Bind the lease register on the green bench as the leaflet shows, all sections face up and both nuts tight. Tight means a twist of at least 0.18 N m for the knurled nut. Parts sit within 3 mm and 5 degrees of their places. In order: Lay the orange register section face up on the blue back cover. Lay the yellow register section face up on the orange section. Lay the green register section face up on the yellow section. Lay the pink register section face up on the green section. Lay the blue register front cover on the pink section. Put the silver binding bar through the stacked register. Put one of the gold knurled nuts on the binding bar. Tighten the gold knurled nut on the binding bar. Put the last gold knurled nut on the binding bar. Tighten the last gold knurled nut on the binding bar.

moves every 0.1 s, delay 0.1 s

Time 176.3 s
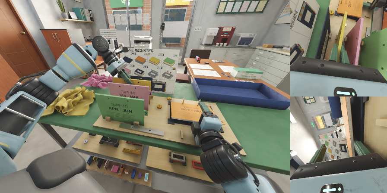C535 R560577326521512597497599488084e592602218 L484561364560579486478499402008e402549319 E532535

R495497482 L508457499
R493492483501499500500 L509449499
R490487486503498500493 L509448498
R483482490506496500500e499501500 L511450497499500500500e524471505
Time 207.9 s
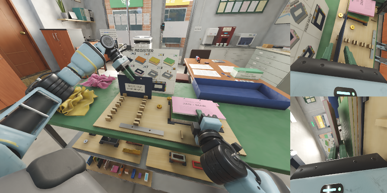C535 R560577326520511597498599489008e599594219 L486562377560579485480497402033e415548324 E532535

hold
hold
hold
L500499501
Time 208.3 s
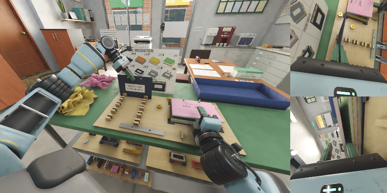C535 R560576326520511597498599490042e599594219 L486562377560579485479497402003e415548324 E532535

R499500497 L500493501
R498500492 L500484501
R497499486 L502472498499498499500
R496498483 L506466495496497499500
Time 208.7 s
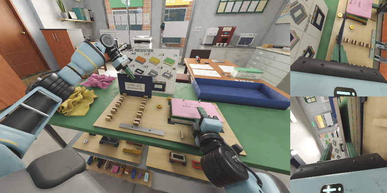C535 R559576325520511597498599490042e599595218 L486561377559579484479497402002e416547324 E532535

R494494483 L512465489490496500500
R491489486501499500500 L517468484485495500500
R486484490505497500500 L522474479482494500500e518486503
R480480493509495500500 L525479475479493500500e515491502
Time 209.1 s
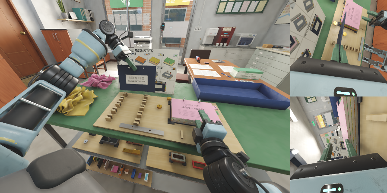C535 R557574318520510597498600490042e600596216 L491545373561576478485484403002e423540326 E532535

R474479494513492500500 L526482473478493500500
R471479493516491500500e495507498 L525485473478493500500
R468480491518490500500 L525489472477493500500
R468478491519489500503 L524490471477493500500
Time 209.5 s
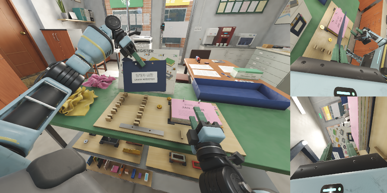C535 R546565315510492599498600508042e598598216 L502537362564567461495454411002e429539327 E532535

R468478491519489499500 L524493469478493500500
R469479490518489499496 L523495468478493500500
R471481491517490500500 L521497469479493500500e491516499
R476484492515492500500 L518498472481493500500e490514499
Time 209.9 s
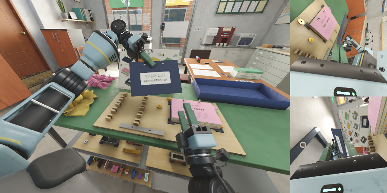C535 R532556311494465593495594535045e593603215 L512534348568552449504427432002e429545327 E532535

R483489494510494500500 L513500478485495500500e492512499
R490494496506496500500 L508500486490497499500
R495497498 L504500493
hold
